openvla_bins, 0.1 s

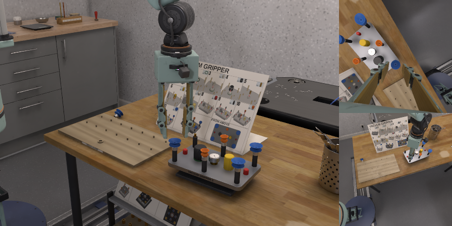R 17 50 1191, -1 93 37, -99 5 -15, 52. Base. Camera 650, 0 -93 -37

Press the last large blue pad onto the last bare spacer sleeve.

127 127 128 128 126 127 75 128 128 128
